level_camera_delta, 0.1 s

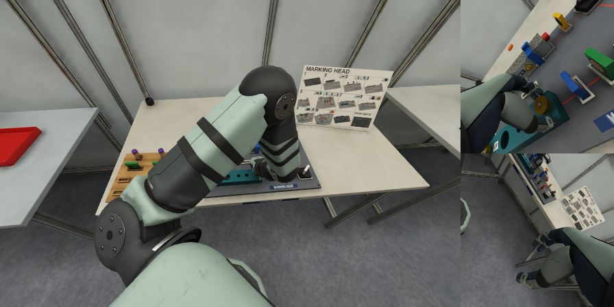R 542 472 -181, 0 100 0, -25 0 97, 51, tips 12 8 104, 20 71 105, 5 71 105, -8 34 56. L 115 596 370, 1 100 0, 23 0 -97, 42, tips 13 -12 104, 20 -66 105, 5 -67 105, -8 -34 55. Base. Head 40 52. Camera 654, 0 78 62, 100 0 0

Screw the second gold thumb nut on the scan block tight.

R500500501500500500501t500499500i500500500m500500500r500500500 L499501501500441500501t500500500m500500500r500500500 B500500500
